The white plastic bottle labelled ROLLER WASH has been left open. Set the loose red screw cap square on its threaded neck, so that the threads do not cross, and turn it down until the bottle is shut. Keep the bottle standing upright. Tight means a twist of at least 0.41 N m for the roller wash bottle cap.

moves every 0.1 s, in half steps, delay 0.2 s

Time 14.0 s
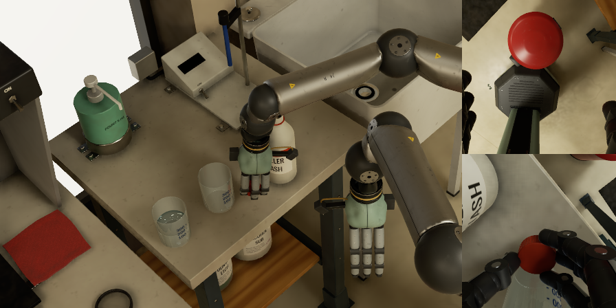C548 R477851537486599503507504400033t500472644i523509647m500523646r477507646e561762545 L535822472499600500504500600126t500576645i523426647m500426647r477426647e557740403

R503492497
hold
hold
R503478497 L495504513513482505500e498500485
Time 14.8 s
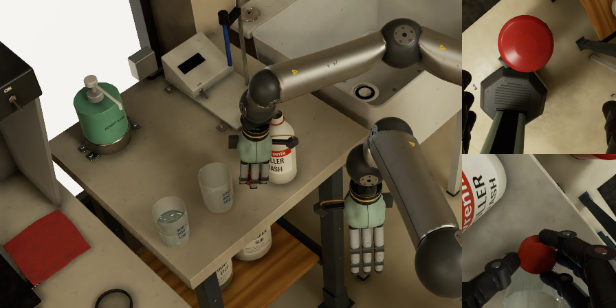C548 R478841536485599504506505400033t500472644i523509647m500523646r477507646e562757545 L532824478493599511486488598126t500576645i523426647m500426647r477426647e556740398

R510428500501502502500 L471522567551438500500
R514430501501502502500e514458495 L473522567552440497500e472590472
R516430502501502504500e517454498 L473522566555442493500
R519430507e521458499 L471522565557444487500
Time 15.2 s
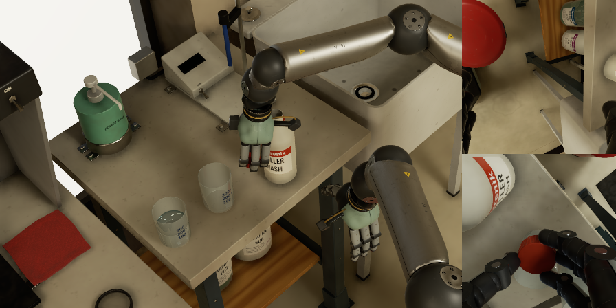C548 R480824537483599504505505400033t500472644i523509647m500523646r477506646e566748545 L525830495477588542442453567126t500576645i523426647m500426647r477426647e550755391

R522432512500502502500e523460499 L473520567558446482500
R526438521499506504500e526464511 L472520569559450478500
R530446528499508504500 L472522571562452476500
R536454538500508502500 L473522574563456472500
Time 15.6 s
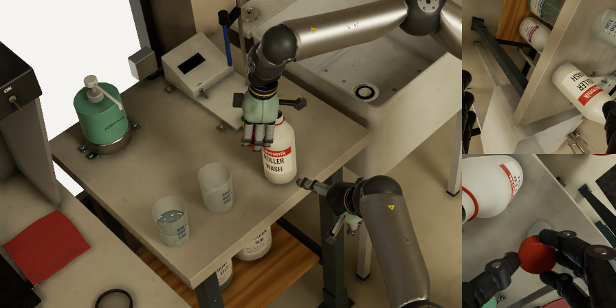C548 R483811539481598504503505400033t500472644i523509647m500523646r477506646e572738548 L520834508467571562420445521126t500576645i523426647m500426647r477426647e547776389

R536464544500508498500e527476515 L471522575563460470500
R533484551500508494500e517484506 L469520577564466466500
R526502554498510491500 L467514576562470466500
R516516545498508491500 L469510565552476472500
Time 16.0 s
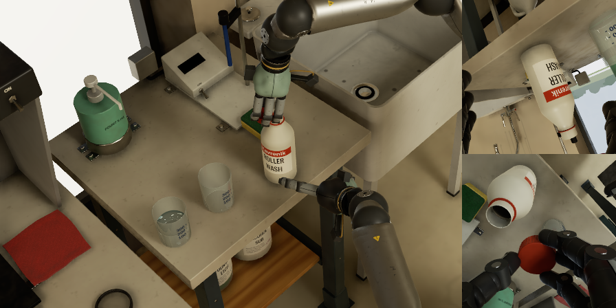C548 R491802550481598505496504400033t500472644i523509647m500523646r477506646e579733553 L512839528458545579410472468126t500576645i523426647m500426647r477426647e550801394

R509520529498504491500r500488495 L475508549540484479500
R507512512500502494500 L487504526523492489500
R504502499
L503496497504500501500
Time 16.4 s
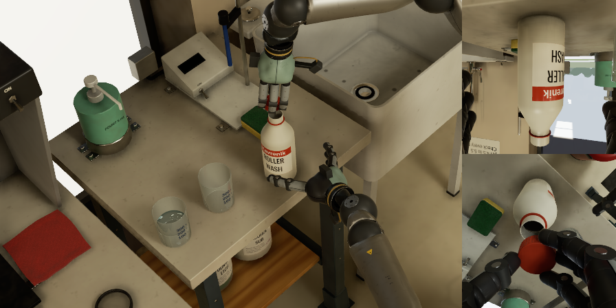C548 R493806558488599504492503400033t500472644i523509647m500523646r477507646e577735553 L506841540454529584412499452126t500576645i523426647m500426647r477426647e555814403

L502498499502500500500
hold
hold
hold
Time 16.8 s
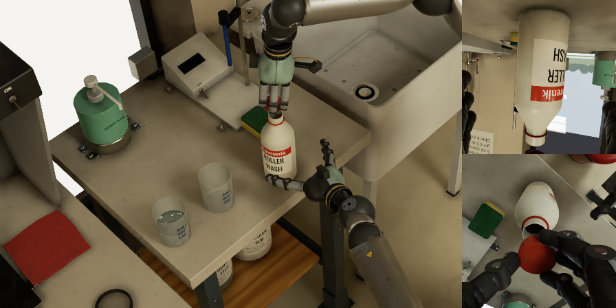C548 R493806557488599504492503400033t500472644i523509647m500523646r477506646e577735553 L506840539453528584412500452126t500576645i523426647m500426647r477426647e556815404

L503496497
L505494495
hold
R504498499
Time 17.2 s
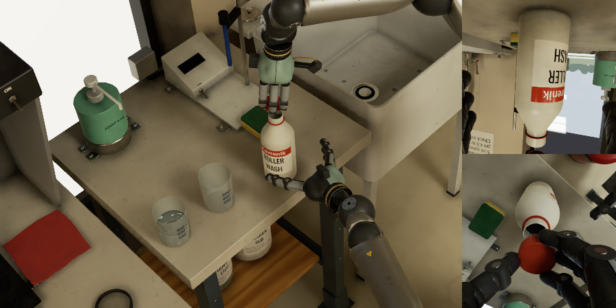C548 R493806557488599504492503400033t500472644i523509647m500523646r477506646e577735553 L507840539453528584412500452126t500576645i523426647m500426647r477426647e556815403

hold
hold
R505502497 L494500515t500496500i500504500m500504500r500504500
R505506497498500500500 L486504532t500493500i500507500m500507500r500507500
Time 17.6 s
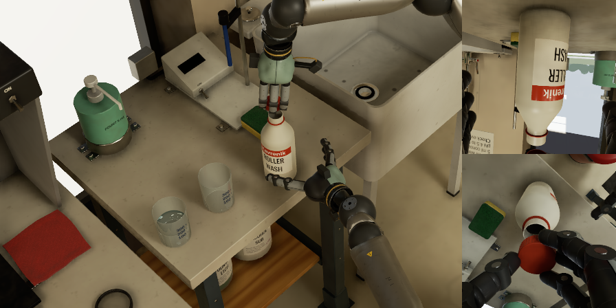C548 R493806558488599504492503400033t500472644i523509647m500523646r477506646e577735553 L507840539453528584412500452126t500576645i523426647m500426647r477426647e556815403

R506508501497500497500 L481506543t500490500i500510500m500510500r500510500
R505510503497500497500 L478506548t500490500i500510500m500510500r500510500
R506512501497500497500 L475504551t500491500i500510500m500510500r500510500
R506510500497500497500 L475502549t500492500i500510500m500510500r500510500
